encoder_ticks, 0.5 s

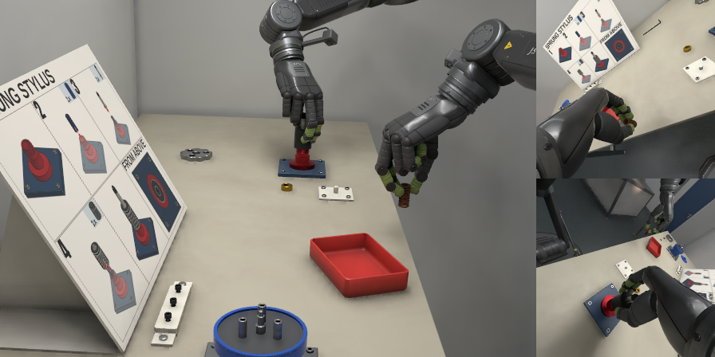R joints 81 39 -98 66 128 -70 -91, 504 -200 74, 1 1 -100, -26 97 1, 26, tips 15 25 125, 24 65 125, 6 67 125, -10 43 55, -22 42 51. L joints 65 47 -85 126 32 -82 81, 413 142 91, 0 0 -100, -100 0 0, 8, tips 15 -34 124, 24 -56 125, 6 -58 125, -10 -43 56, -22 -42 51. Torso joints 367. Base. Camera 730 1066 427, -12 -94 -33, -99 11 3
2969,2493,932,2796,3506,1257,1016,26,15,25,125,24,65,125,6,67,125,-10,43,55,-22,42,51,2789,2583,1083,3480,2410,1112,2968,8,15,-34,124,24,-56,125,6,-58,125,-10,-43,56,-22,-42,51,367,0,0,2048

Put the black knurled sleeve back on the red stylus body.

2965,2492,933,2791,3505,1257,1012,11,16,43,119,23,58,123,6,56,120,-10,42,56,-21,42,51,2789,2582,1083,3480,2410,1112,2968,0,16,-42,122,24,-54,125,6,-54,123,-10,-43,57,-22,-42,51,367,0,0,2048
